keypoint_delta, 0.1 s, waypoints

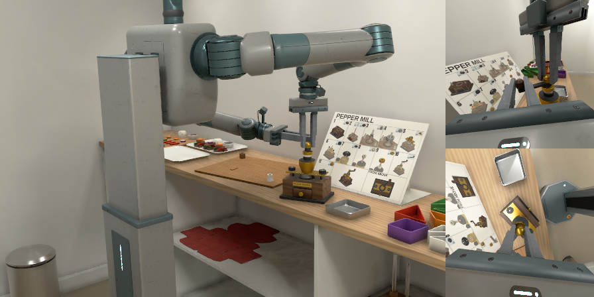R 291 408 1838, -1 100 0, -98 -1 -20, 24. L 314 405 1915, 88 9 -47, -47 0 -88, 22. Base. Camera 607, -1 22 98, 100 3 0

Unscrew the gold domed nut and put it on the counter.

R499500500488499498515500503 L500499500506502511494501488 B500500500
